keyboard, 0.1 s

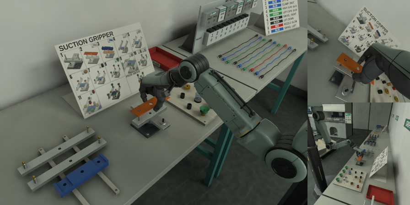R 22 568 707, -6 99 10, -71 -12 70, 23, tips 20 27 148, 20 85 150, 8 54 76, -14 51 67. Base. Camera 669, 4 62 78, 100 -6 0

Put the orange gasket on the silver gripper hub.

> f9 x15
